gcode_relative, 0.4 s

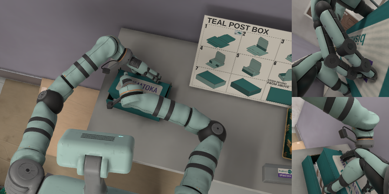R 557 48 74, 7 3 -100, 91 40 7, 80, tips 15 -6 104, 17 86 104, 3 87 104. L 639 -16 55, 8 -38 -92, 25 90 -35, 74, tips 12 3 104, 18 -83 105, 3 -83 106. Base. Camera -71 -190 1413, 42 11 -90, 24 -97 0

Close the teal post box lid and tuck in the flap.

T1 G91 G1 X4.0 Y-0.5 Z-4.9 A-0.7 B2.4 C0.2 S59.5
T1 M100 (thumb) -0.7 -7.9 0.9
T1 M100 (index) 0.3 2.7 1.0
T1 M100 (middle) -0.1 -0.6 1.6
T2 G91 G1 X-0.7 Y-0.6 Z0.2 A-0.2 B-0.2 C0.1 S74.6
T2 M100 (thumb) 2.4 1.3 0.1
